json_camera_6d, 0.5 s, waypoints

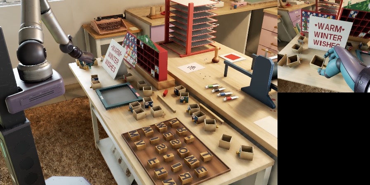R -323 -178 1781, -12 53 84, 96 -16 24, 24, tips 15 19 124, 15 72 125, 7 45 63, -10 42 56, -22 41 51. Base. Camera 788, -3 -87 -49
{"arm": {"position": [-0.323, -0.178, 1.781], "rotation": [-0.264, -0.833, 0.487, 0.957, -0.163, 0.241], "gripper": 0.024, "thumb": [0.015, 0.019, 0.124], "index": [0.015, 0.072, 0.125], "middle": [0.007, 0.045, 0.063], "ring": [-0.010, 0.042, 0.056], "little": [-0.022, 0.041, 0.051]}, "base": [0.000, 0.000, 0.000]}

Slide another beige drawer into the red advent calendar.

{"arm": {"position": [-0.237, -0.162, 1.703], "rotation": [0.283, -0.846, 0.452, 0.936, 0.140, -0.324], "gripper": 0.009, "thumb": [0.015, 0.040, 0.120], "index": [0.018, 0.052, 0.119], "middle": [0.007, 0.044, 0.064], "ring": [-0.010, 0.043, 0.056], "little": [-0.022, 0.042, 0.051]}, "base": [0.000, 0.000, 0.000]}
